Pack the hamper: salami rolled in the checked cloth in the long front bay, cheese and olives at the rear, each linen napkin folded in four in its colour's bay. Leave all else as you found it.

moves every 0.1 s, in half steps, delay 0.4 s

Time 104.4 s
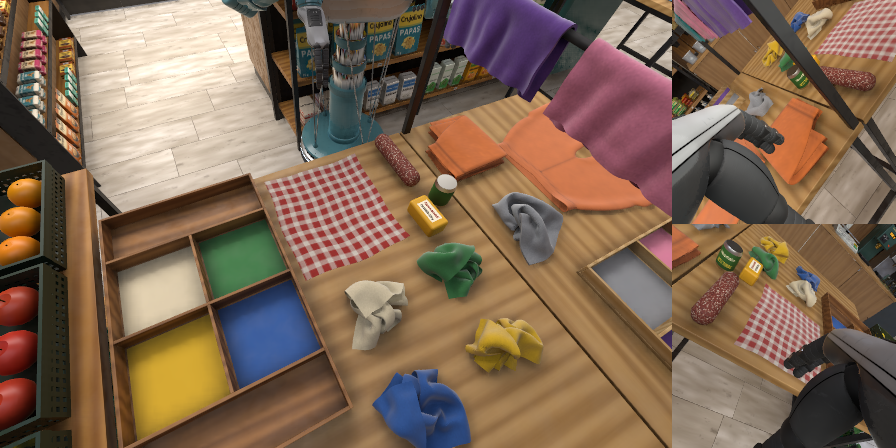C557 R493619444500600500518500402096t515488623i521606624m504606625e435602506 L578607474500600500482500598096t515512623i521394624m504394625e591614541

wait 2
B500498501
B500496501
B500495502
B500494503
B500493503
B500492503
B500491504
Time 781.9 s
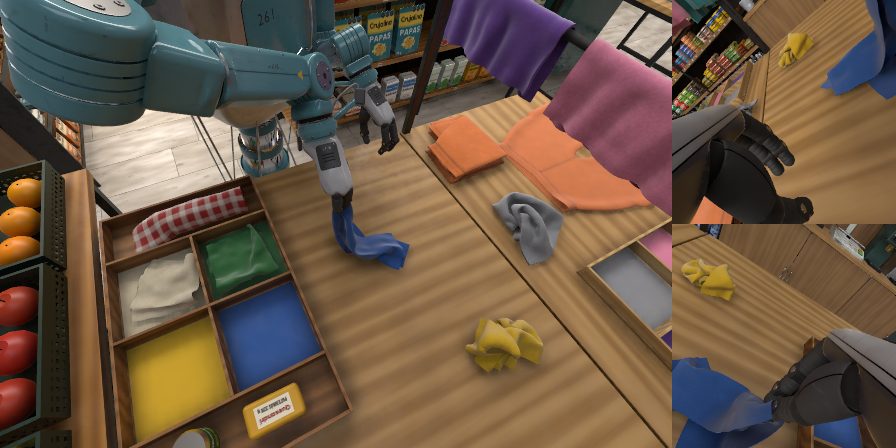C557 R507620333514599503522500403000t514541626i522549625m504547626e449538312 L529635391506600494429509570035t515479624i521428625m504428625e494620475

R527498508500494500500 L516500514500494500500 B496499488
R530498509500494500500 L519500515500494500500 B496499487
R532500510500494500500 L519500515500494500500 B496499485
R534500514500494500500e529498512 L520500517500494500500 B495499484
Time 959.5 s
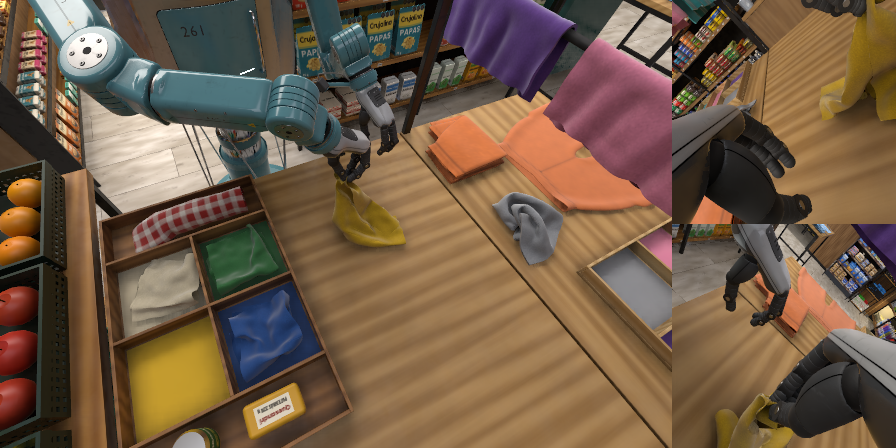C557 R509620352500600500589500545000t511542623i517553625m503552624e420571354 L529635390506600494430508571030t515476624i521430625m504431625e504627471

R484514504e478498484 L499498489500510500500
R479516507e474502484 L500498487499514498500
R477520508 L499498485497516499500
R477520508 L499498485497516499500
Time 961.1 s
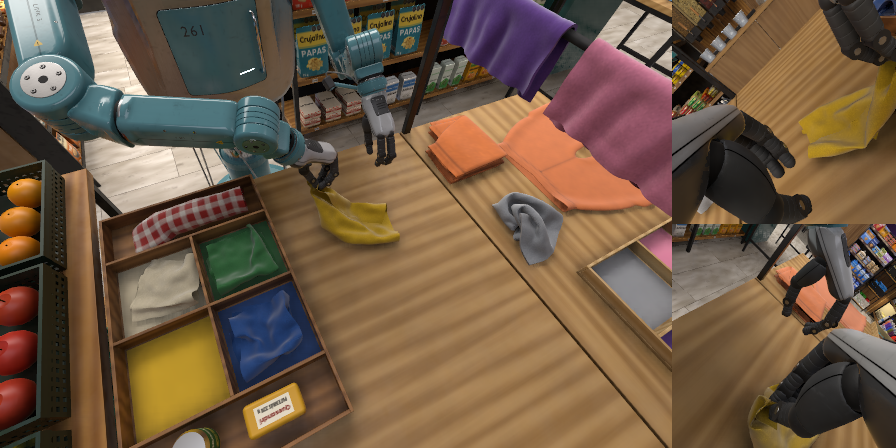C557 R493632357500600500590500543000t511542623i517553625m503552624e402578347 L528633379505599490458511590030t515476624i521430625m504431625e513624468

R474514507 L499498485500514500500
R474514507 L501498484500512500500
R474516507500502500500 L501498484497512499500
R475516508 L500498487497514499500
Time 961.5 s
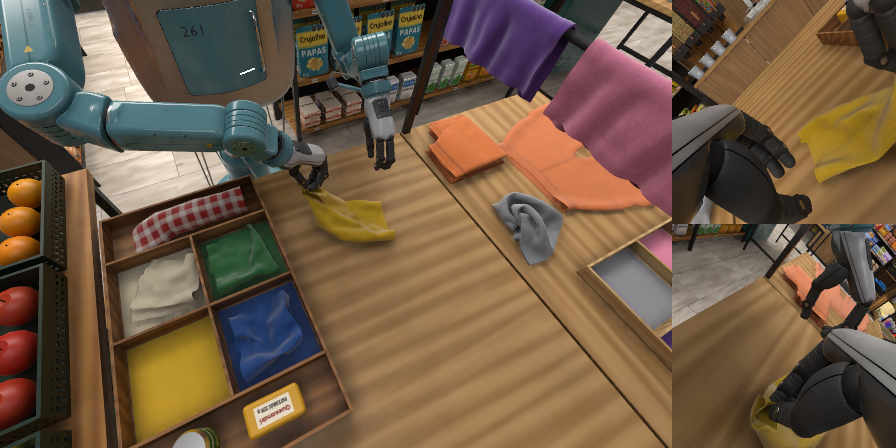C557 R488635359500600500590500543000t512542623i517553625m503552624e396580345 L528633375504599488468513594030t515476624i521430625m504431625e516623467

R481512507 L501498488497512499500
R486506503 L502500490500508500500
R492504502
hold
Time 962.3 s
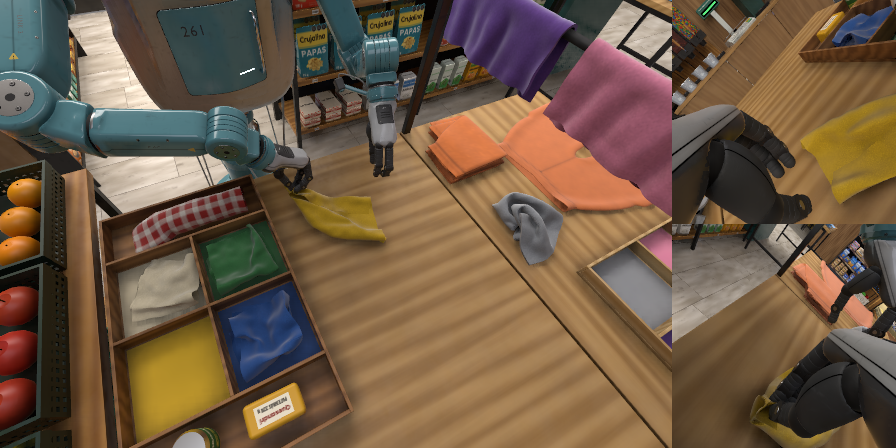C557 R480640361500600500591500542000t512542623i517553625m503552624e389582345 L528632371503599487481514597030t515476624i521430625m504431625e520621464

L495508491503504501500
L495512487504506500500i500505500m500505500
L493516483504508500500t500496500i500505500m500505500
L493520481505508502500i500505500m500505500
L492518480505508502500t500497500i500505500m500505500
L493518481507508501500t500497500i500505500m500505500
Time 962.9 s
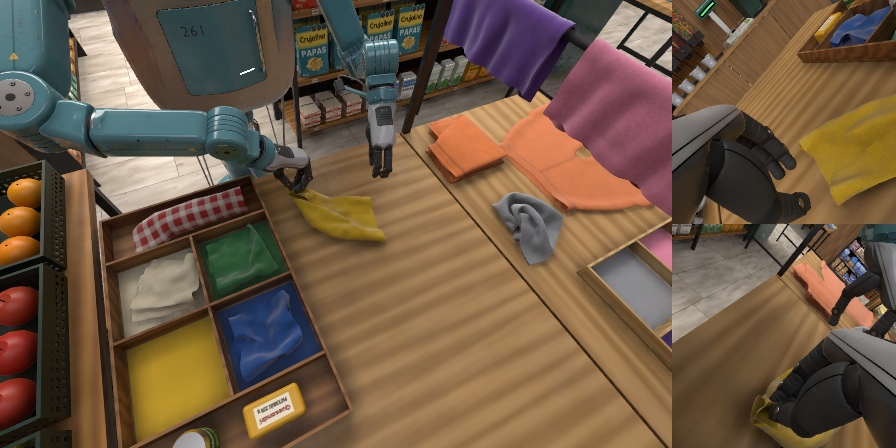C557 R480640361500600500591500542000t512542623i517553625m503552624e389582345 L527633370502599488483512598022t515472624i521435625m504434625e520621463

L494520480506508499500t500496500m500504500
L494520480504508500500t500496500
L494520480505508502500t500496500
L493520483507508501500t500495499i500504499m500502500
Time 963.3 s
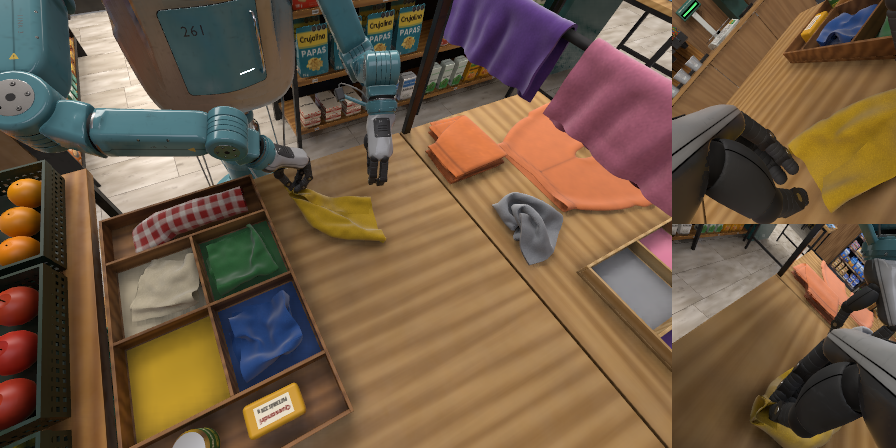C557 R480640361500600500591500542000t512542623i517553625m503552624e389582345 L526637366501600492489508599013t515469624i521441626m504440625e521620458

L495520482507506501500t500499500i500501500m500501500
L493520481505506502500t500495499i500504499m500502500
L494520480504508500500t500500501i500498500m500499500
L494520480506508499500
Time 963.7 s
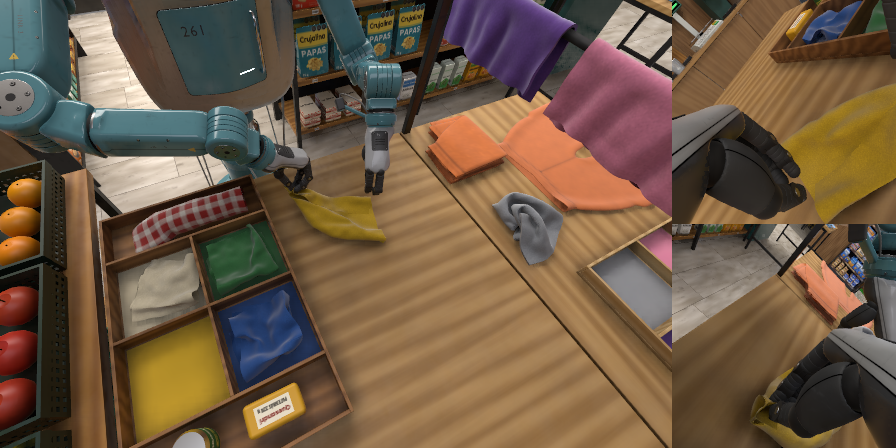C557 R480640361500600500591500542000t512542623i517553625m503552624e389582345 L525642362500600497495503600005t516464624i521443625m504444625e521620454

L495520478506506499500
L494520480507506501500t500501500
L494522485507506501500
L497524490504504500500
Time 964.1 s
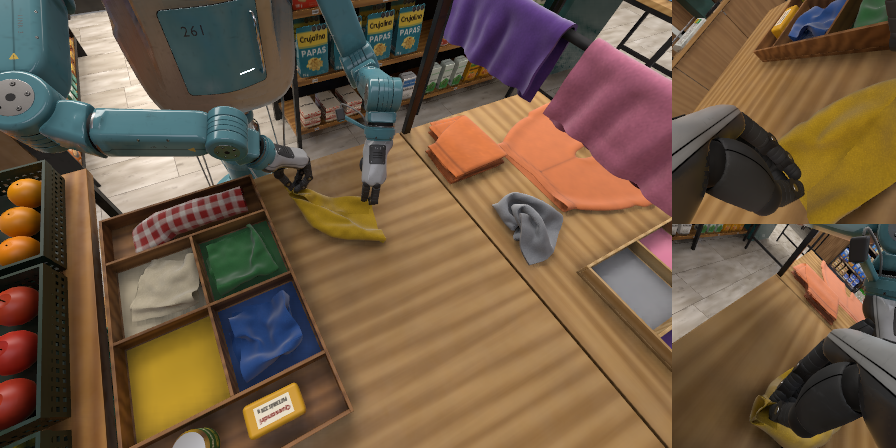C557 R480640361500600500591500542000t512542623i517553625m503552624e389582345 L523646358500600501501499600001t515461624i521445625m504445625e521619449

L500524496502502499500
L500520500
L500516500
L500510500
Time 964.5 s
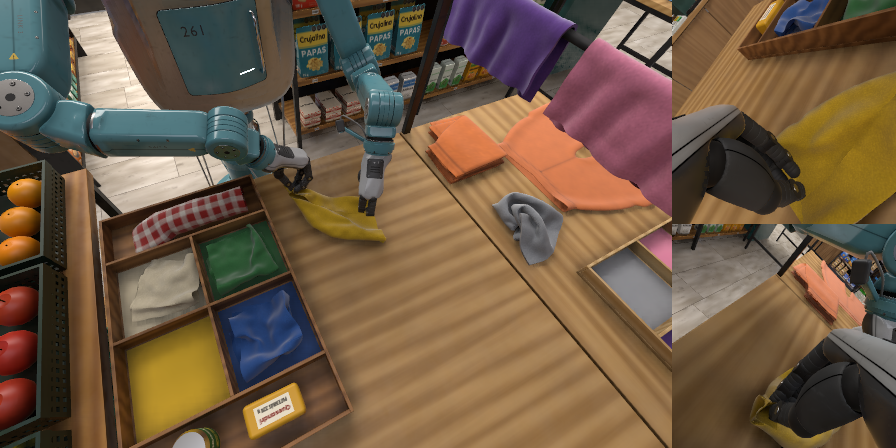C557 R480640361500600500591500542000t512542623i517553625m503552624e389582345 L522651354500600507505493600004t515462624i521444625m504444625e520618444

hold
hold
hold
hold
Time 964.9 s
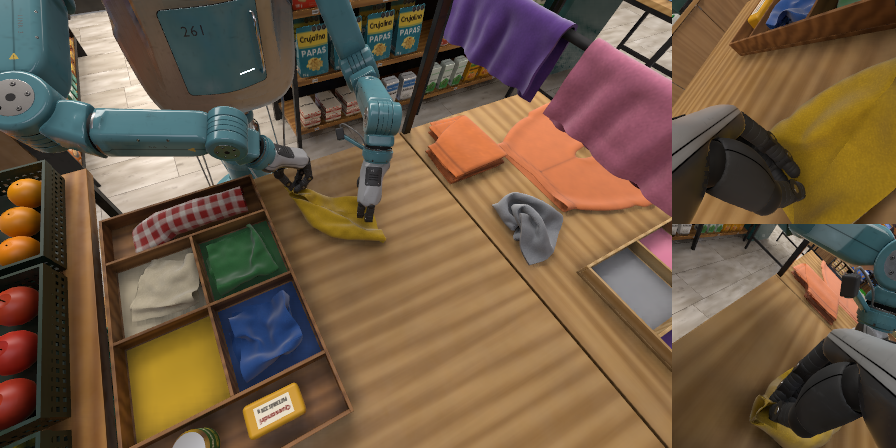C557 R480640361500600500591500542000t512542623i517553625m503552624e389582345 L522655354500600507505493600004t515463624i521443625m504444625e519618444

hold
L500502500
L500504500
L500504500
L500504500
L500504500
L500504500
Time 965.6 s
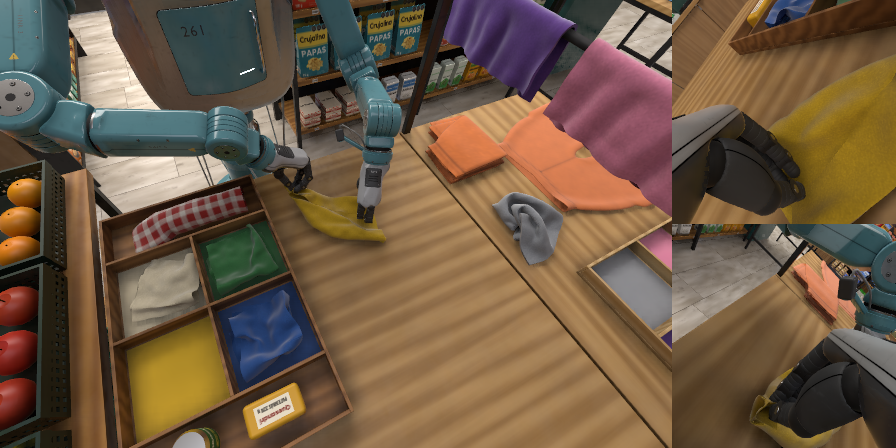C557 R480640361500600500591500542000t512542623i517553625m503552624e389582345 L522655354500600507505493600004t515463624i521443625m504444625e519618444

L500504500
L498504501
L498504501
L501504502
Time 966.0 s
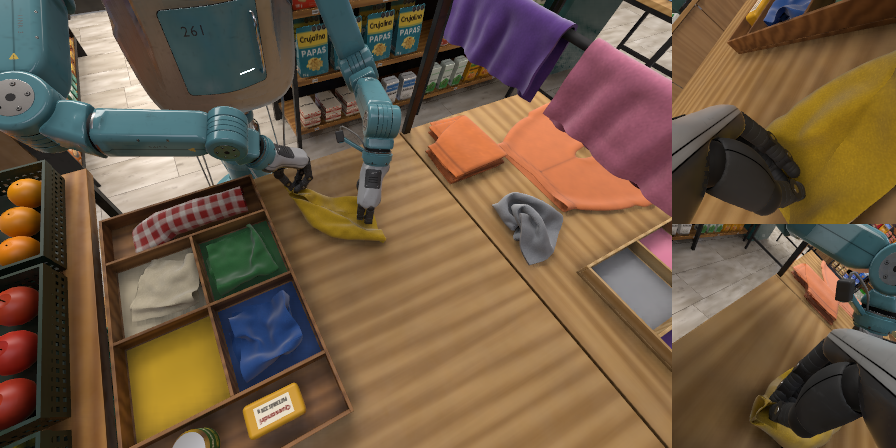C557 R480640361500600500591500542000t512542623i517553625m503552624e389582345 L522656354500600507505493600004t515463624i521443625m504444625e519618445

hold
L501506502i501500501
hold
L501504502
hold
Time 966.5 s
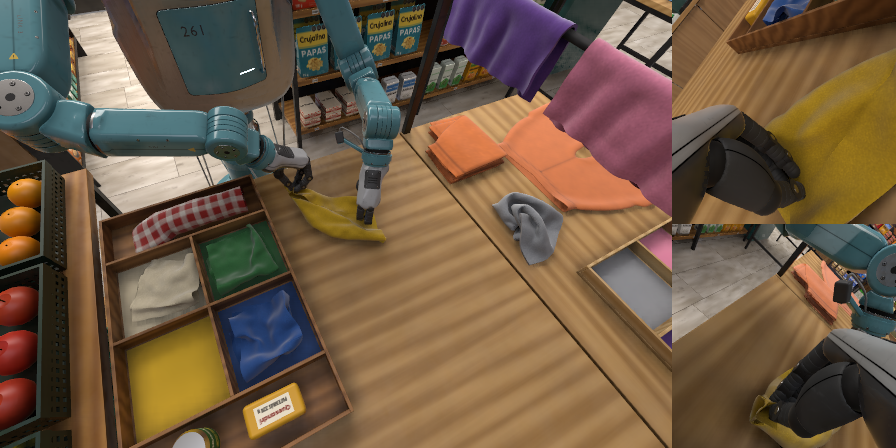C557 R480640361500600500591500542000t512542623i517553625m503552624e389582345 L522657354500600507505493600004t515463624i521444625m504444625e519619445

hold
L500504504t500505500i500492500m500495500
L501504511t500511500i500485500m500489500
L501502515t500516500i500478499m500485500
L501502515t500518500i499473499m500482500
L499502516t500518500i499471497m500481500
L500502518t500518500i499471496m500477500
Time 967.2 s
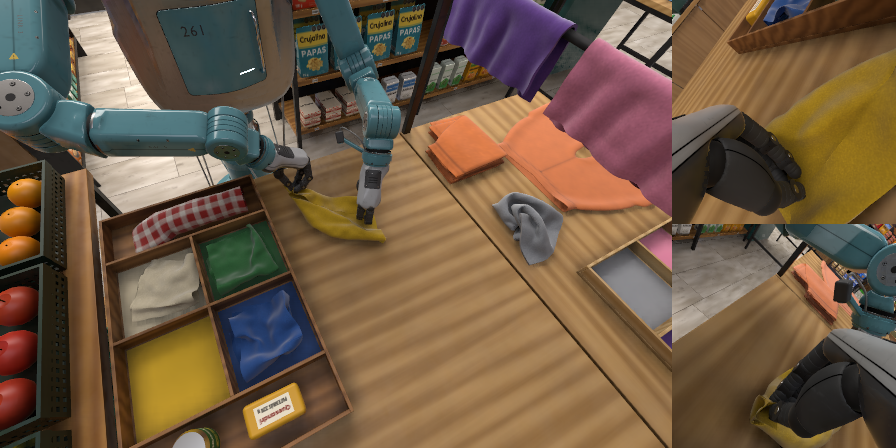C557 R480640361500600500591500542000t512542623i517553625m503552624e389582345 L522657354500600507505493600008t515465624i521442625m504441625e519619446

L502502517t500518500i500480498m500473499
L502502517t500518499i500493502m501470497
L501502515t500514499i501502504m501474496
L501502515m500483497
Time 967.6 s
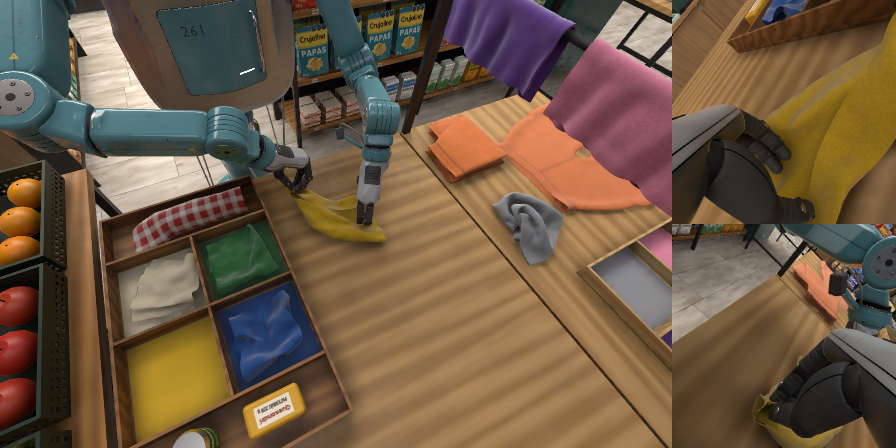C557 R480640361500600500591500542000t512542623i517553625m503552624e389582345 L522656358500600507505493600056t515486625i520410623m504420625e520619449

L501500515i500501501m500498500
L502502517m499511503
L501502515m500514504
L501502515i500501501
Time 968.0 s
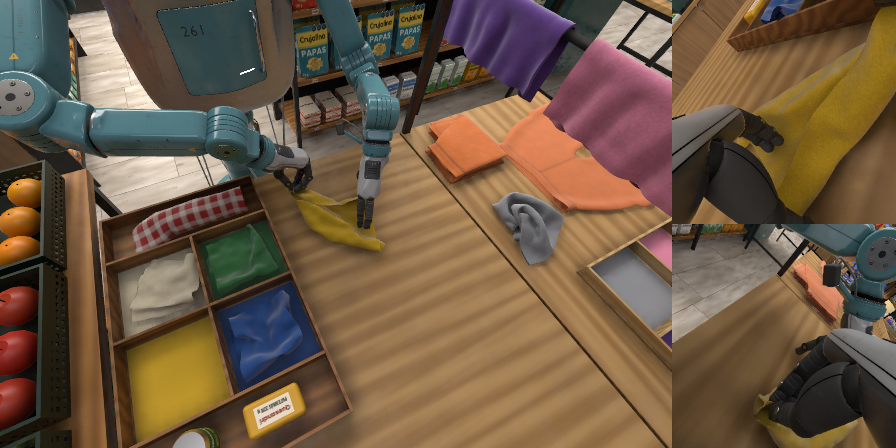C557 R480640361500600500591500542000t512542623i517553625m503552624e389582345 L522656361500600507505493600096t515507624i521397624m505386622e520620452

L500502513m500507502
Lm500506501
Lm500505501
Lm500504501
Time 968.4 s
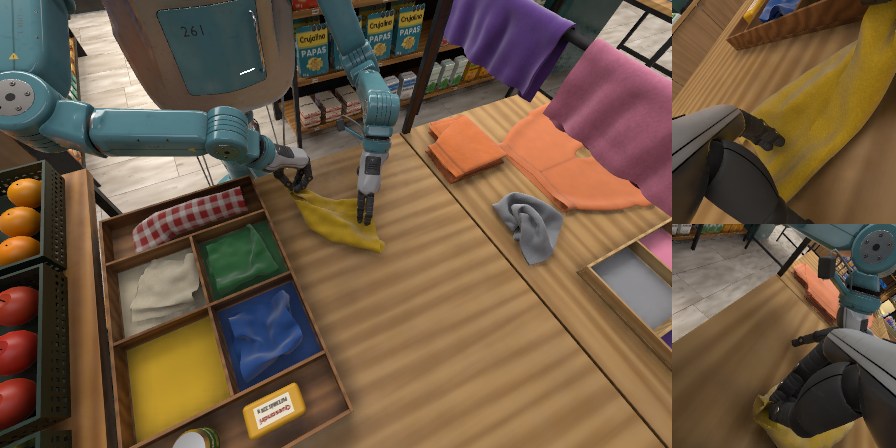C557 R480640361500600500591500542000t512542623i517553625m503552624e389582345 L523656364500600506505494600096t515509624i521397625m504393624e521620455

Lm500504501
hold
L501506502
hold
Lm499502501
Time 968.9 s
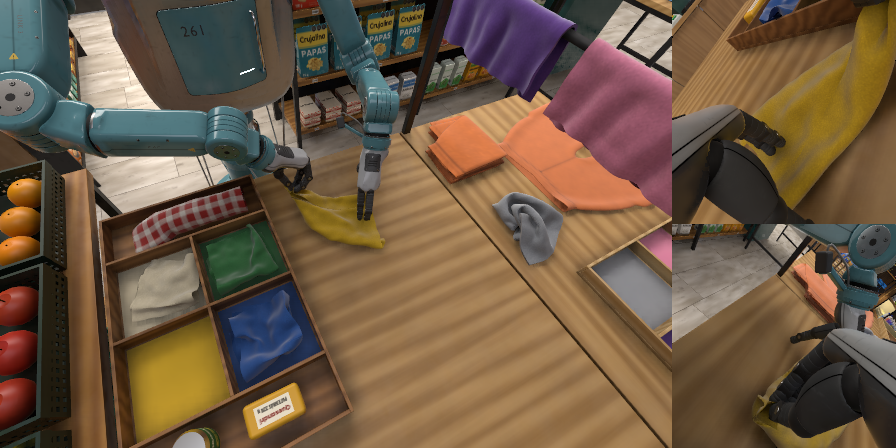C557 R480640361500600500591500542000t512542623i517553625m503552624e389582345 L523656365500600506505494600095t515509624i521398625m504399625e521620456

L500498500500500500500
L501494502503498501500
L501490502m500501500
L500484500500498500500m501498499
L500482500497498499500
L500484500497496499500
L500488500m500499500
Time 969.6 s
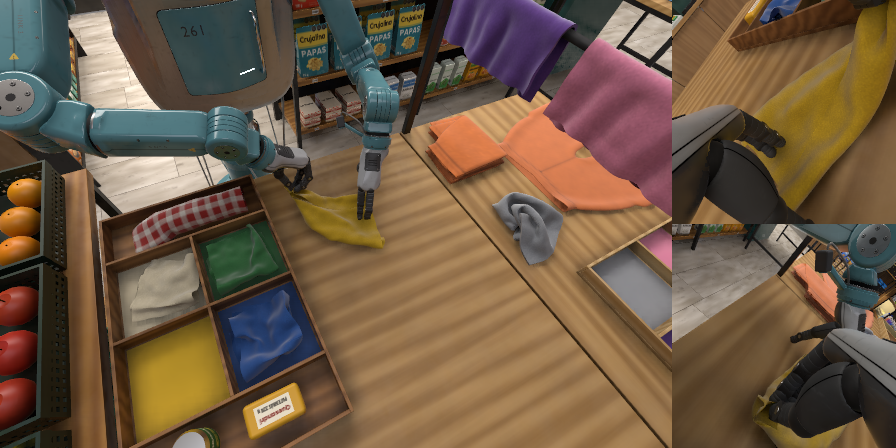C557 R480640361500600500591500542000t512542623i517553625m503552624e389582345 L523655366500600507505493600095t515509624i521398625m503400626e521620456

hold
hold
hold
L499498498498500501500t500492501i500504500m500505500
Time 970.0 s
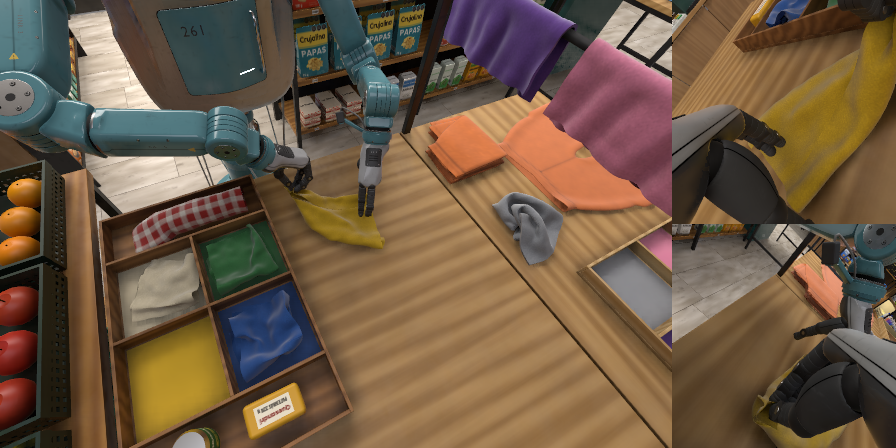C557 R480640361500600500591500542000t512542623i517553625m503552624e389582345 L523652366500600505503495600096t515509624i521398625m504398625e521620456

L501496497498498501500t500487501i500510500m500511500
L500496496498496501500t500487500i500511500m500512500
L499494494496496500500t500490500i500510500m500512500
L501494493496498500500t500490500i500510500m500512500
L501496493496498500500t500488500i500510500m500512500
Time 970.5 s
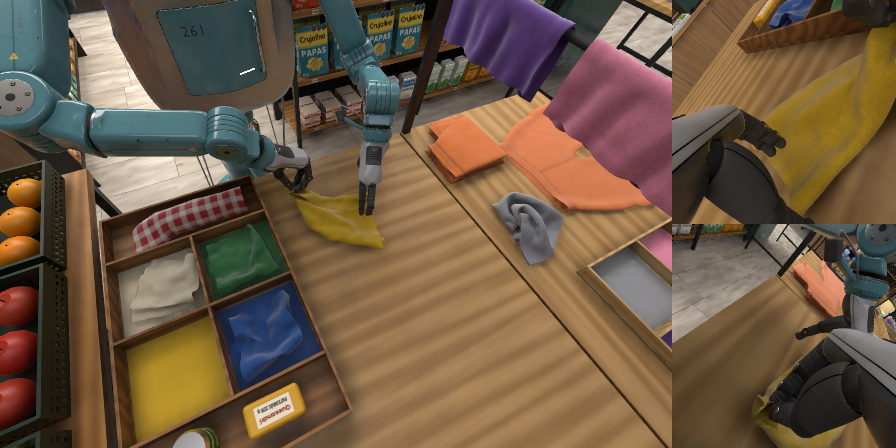C557 R480640361500600500591500542000t512542623i517553625m503552624e389582345 L523651365500600504502496600083t515502625i521404626m504403625e521620456

L501498493496496500500t500490500i500510500m500512500
L499500494496496500500t500491500i500511500m500512500
L499500494496496500500t500491500i500513500m500512500
L499502494496496500500t500490500i500514500m500512500
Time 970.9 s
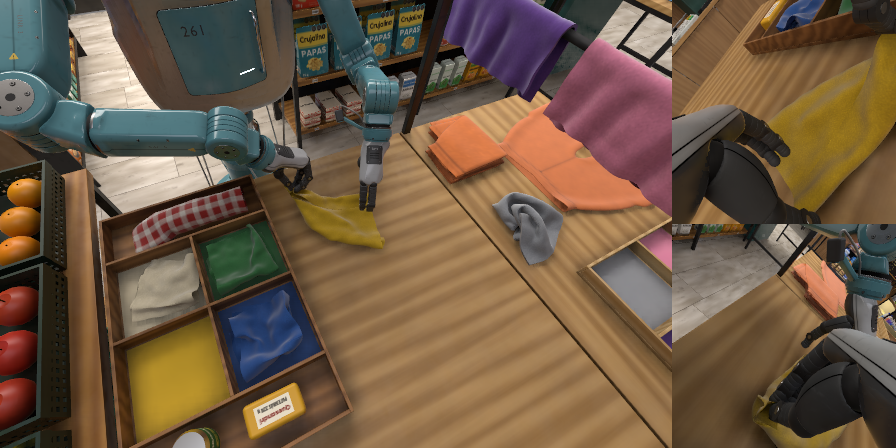C557 R480640361500600500591500542000t512542623i517553625m503552624e389582345 L523650364500600502500498600055t515488625i521417626m504419625e521620456

L501504493t500489500i500507500m500506500
L501508493498498501500t500493500i500507500m500505500
L501508493t500494498i500507498m500503499
L500508496499498498500t500498499i500503499
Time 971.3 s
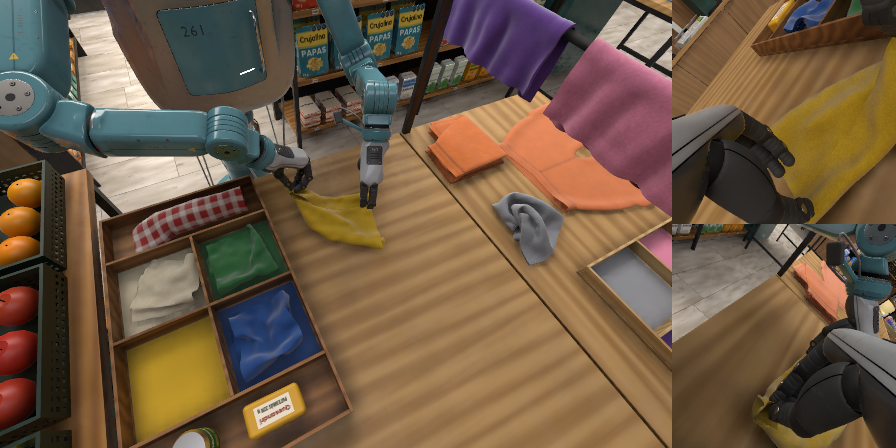C557 R480640361500600500591500542000t512542623i517553625m503552624e389582345 L523650362500600498497502600028t515476625i521433626m504434626e519621456

Lt500495499i500504499m500502499
L498502501500500500500t501487497i500508498m500504499
L500500500t502479492i500514495m500507497
Lt500502501i500498501m500499501
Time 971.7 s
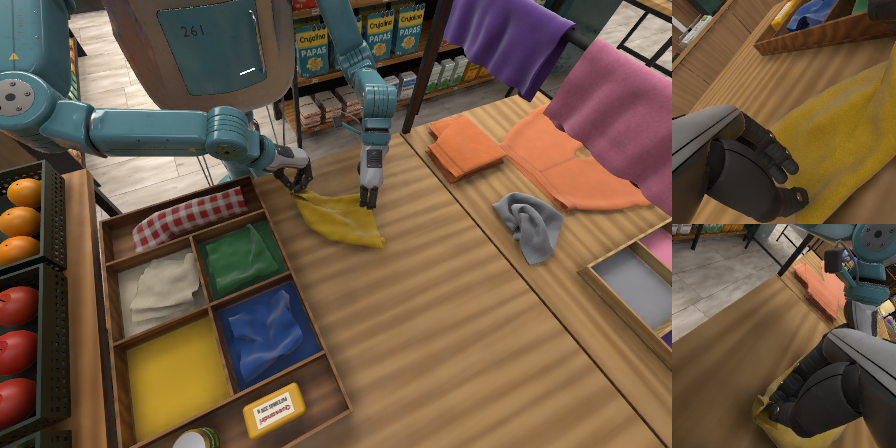C557 R480640361500600500591500542000t512542623i517553625m503552624e389582345 L523651361500600497495503600013t516468624i521441625m504439625e519621456

Lt499509503i500493502
L500504500i500493502
L500508500
L500512500
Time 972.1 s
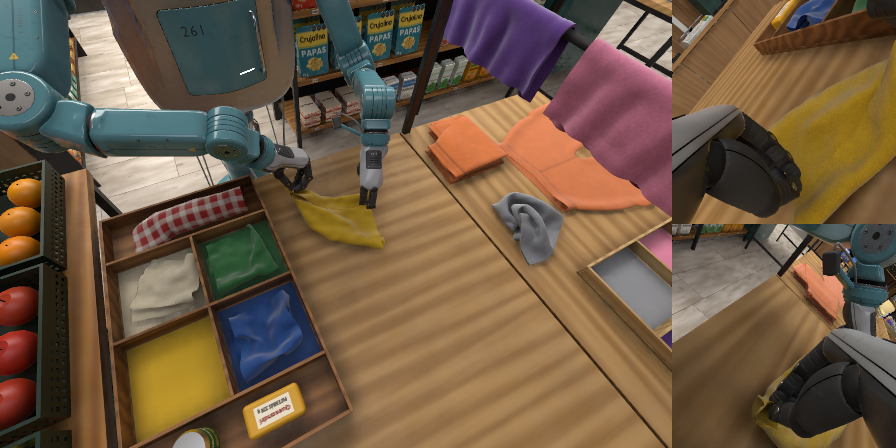C557 R480640361500600500591500542000t512542623i517553625m503552624e389582345 L523652361500600497495503600000t516457621i521446624m504444623e519621456

L500512500
L500510500t500501500
L500508500
L500506500
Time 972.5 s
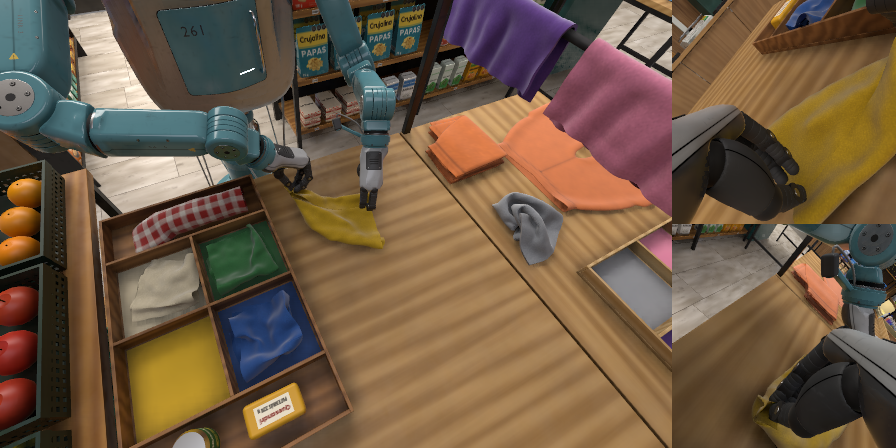C557 R480640361500600500591500542000t512542623i517553625m503552624e389582345 L523653361500600497495503600011t515466624i521440625m504440625e518621456

hold
hold
hold
hold
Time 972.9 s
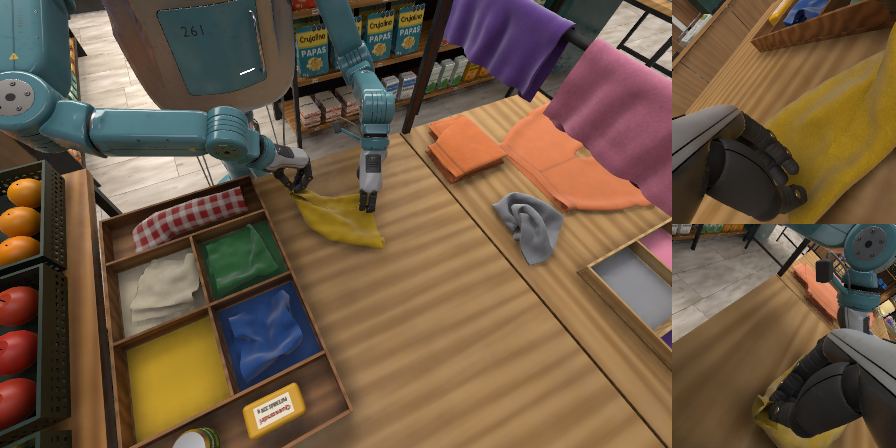C557 R480640361500600500591500542000t512542623i517553625m503552624e389582345 L523655361500600497495503600012t515467624i521440626m504440625e518622456

L500502500
L500504500
L500506500
L500506500
L500508500
L500508500
L500508500
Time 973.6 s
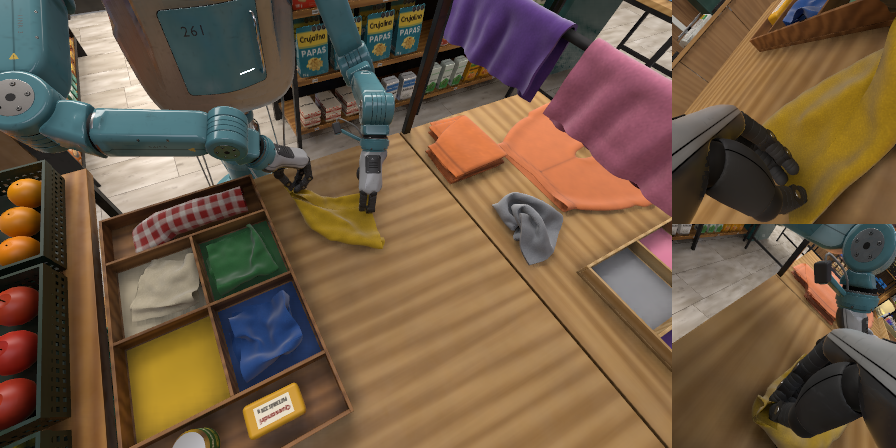C557 R480640361500600500591500542000t512542623i517553625m503552624e389582345 L523655361500600497495503600012t515467624i521440626m504440625e518622456

L500508500
hold
L500508500
hold
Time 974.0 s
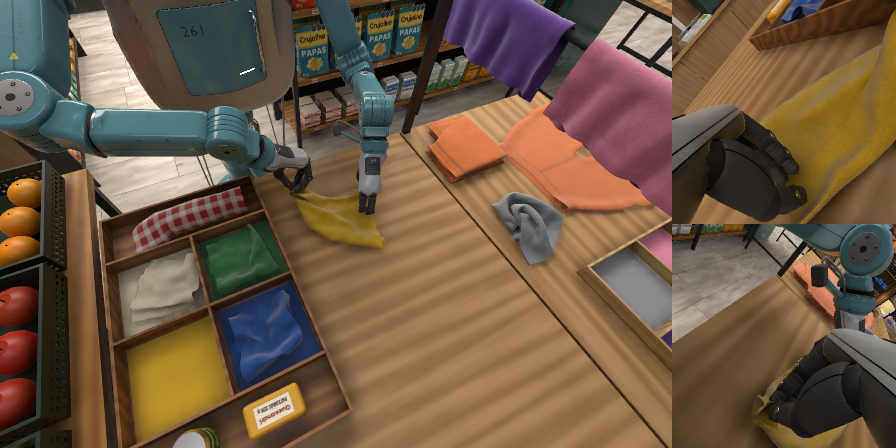C557 R480640361500600500591500542000t512542623i517553625m503552624e389582345 L523657361500600497495503600012t515467624i521440626m504440625e517622456

Lt500499500
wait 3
Lt501499501
hold
hold
Lt501499500
L500508500502500499500
L500508500504498500500
L500508500507498501500
L500508500507500501500t501499499
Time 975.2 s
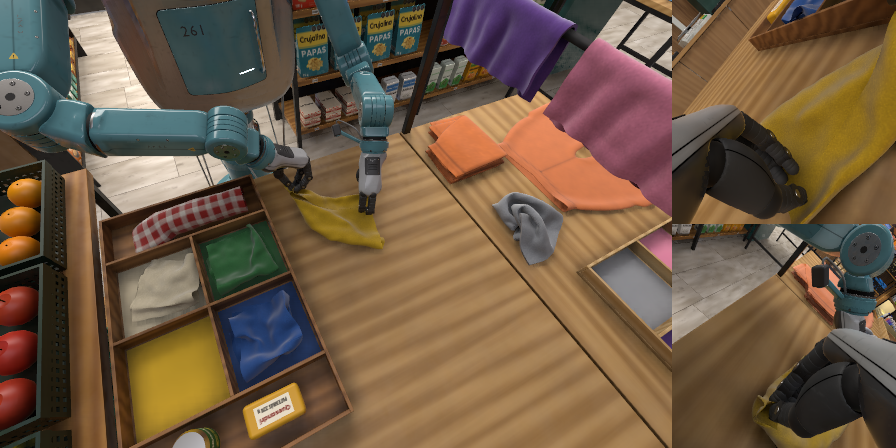C557 R480640361500600500591500542000t512542623i517553625m503552624e389582345 L523656360500600497495503600012t515467625i521440626m504440625e517622456

L500506500507500501500
L500508500507500501500
Lt500501500
L499508503504500500500
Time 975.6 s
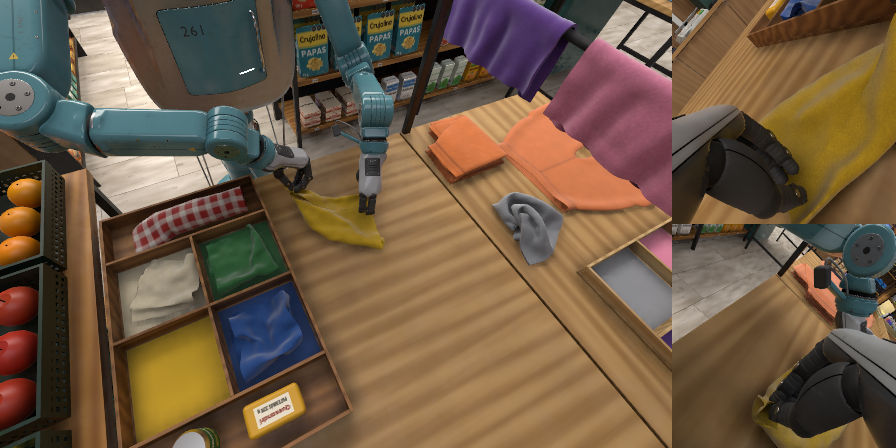C557 R480640361500600500591500542000t512542623i517553625m503552624e389582345 L523657360500600500494500600012t515466625i521440626m504440625e518622455

Lm499499500
hold
hold
hold
